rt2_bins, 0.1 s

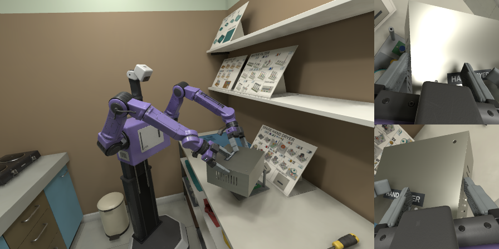R 634 -8 258, 65 43 -62, 29 -90 -32, 94. L 646 161 257, 51 -38 -77, -23 -92 30, 94. Base. Camera 920 -668 682, -57 76 -30, 81 58 -8

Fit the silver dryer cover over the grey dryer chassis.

0 128 128 128 128 128 128 0 128 128 128 128 128 128 1 128 128 130
